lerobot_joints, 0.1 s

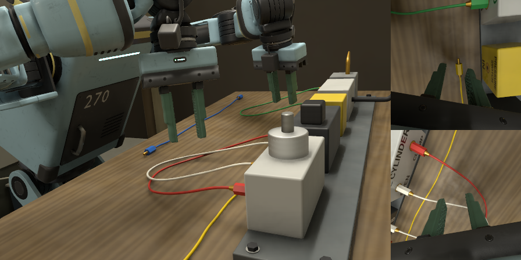R joints 128 53 -84 100 87 -102 96, 538 -325 111, 11 -13 -98, -77 -64 0, 32. L joints 125 5 -84 65 84 -105 129, 595 42 87, 5 17 -98, 95 -32 0, 32. Torso joints 367. Base. Camera 804 -784 263, -46 84 -27, 89 45 -9
{"right_j1.pos": 128.3, "right_j2.pos": 53.2, "right_j3.pos": -84.4, "right_j4.pos": 100.3, "right_j5.pos": 87.1, "right_j6.pos": -102.3, "right_j7.pos": 96.0, "right_grip.pos": 29, "left_j1.pos": 124.8, "left_j2.pos": 5.4, "left_j3.pos": -84.0, "left_j4.pos": 64.6, "left_j5.pos": 83.7, "left_j6.pos": -104.7, "left_j7.pos": 129.4, "left_grip.pos": 29, "t1.pos": 367.0, "forward.pos": 0.0, "left.pos": 0.0, "turn_left.pos": 0.0}

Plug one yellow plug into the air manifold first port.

{"right_j1.pos": 128.3, "right_j2.pos": 53.2, "right_j3.pos": -84.4, "right_j4.pos": 100.2, "right_j5.pos": 87.1, "right_j6.pos": -102.3, "right_j7.pos": 95.9, "right_grip.pos": 29, "left_j1.pos": 123.9, "left_j2.pos": 3.5, "left_j3.pos": -83.7, "left_j4.pos": 62.2, "left_j5.pos": 83.4, "left_j6.pos": -105.1, "left_j7.pos": 136.4, "left_grip.pos": 29, "t1.pos": 367.0, "forward.pos": 0.2, "left.pos": 0.0, "turn_left.pos": 0.0}
